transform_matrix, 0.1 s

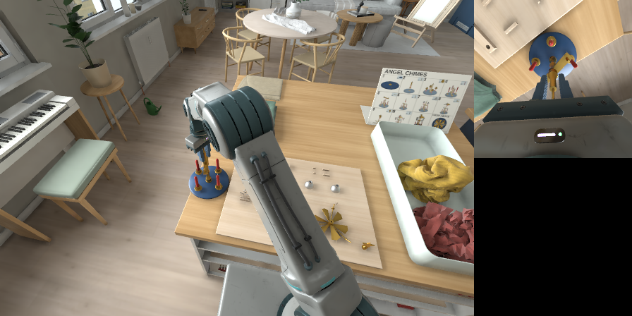R 529 383 173, 0 0 -100, -87 50 0, 22. Base. Head 10 48. Camera 1 164 783, 66 12 -74, 17 -99 0
matrix: -0.496 -0.868 -0.005 0.529 -0.868 0.496 0.000 0.383 0.002 0.004 -1.000 0.173; gripper: 0.022
base: 0.000 0.000 0.000
head: 0.173 0.839

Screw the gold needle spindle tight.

matrix: -0.039 -0.999 -0.004 0.529 -0.999 0.039 -0.002 0.383 0.002 0.004 -1.000 0.174
